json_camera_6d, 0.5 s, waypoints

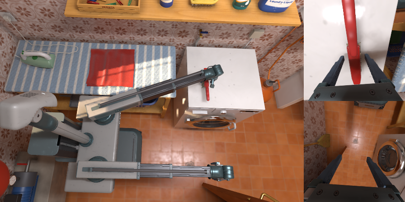R 409 469 1269, -3 33 94, 0 -95 33, 80. L 424 -150 1481, -2 20 98, -100 -4 -2, 66. Camera 1400, 2 -33 -95
{"right": {"position": [0.409, 0.469, 1.269], "rotation": [-1.000, -0.011, -0.026, 0.002, -0.945, 0.327], "gripper": 0.080}, "left": {"position": [0.424, -0.150, 1.481], "rotation": [-0.034, 0.979, -0.203, -0.999, -0.038, -0.017], "gripper": 0.066}}

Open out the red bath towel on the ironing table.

{"right": {"position": [0.389, 0.420, 1.285], "rotation": [-0.985, 0.142, -0.101, -0.167, -0.936, 0.309], "gripper": 0.068}, "left": {"position": [0.422, -0.177, 1.427], "rotation": [-0.042, 0.921, 0.387, -0.999, -0.035, -0.026], "gripper": 0.069}}
